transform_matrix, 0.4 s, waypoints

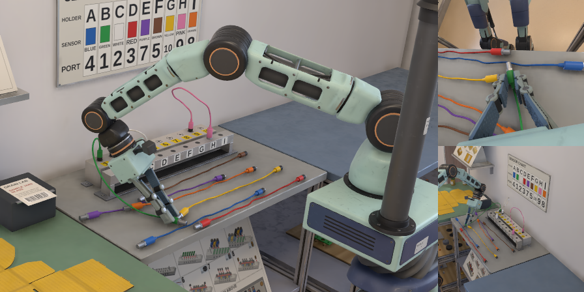R 442 209 25, -53 -33 -78, -39 91 -12, 15. Base. Camera -614 1305 855, 59 -70 -39, -74 -67 9
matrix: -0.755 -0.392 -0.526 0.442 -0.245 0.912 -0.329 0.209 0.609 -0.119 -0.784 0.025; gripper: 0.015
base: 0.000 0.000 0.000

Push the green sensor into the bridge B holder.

matrix: -0.879 -0.332 -0.343 0.451 -0.249 0.932 -0.263 0.205 0.407 -0.146 -0.902 0.057; gripper: 0.000
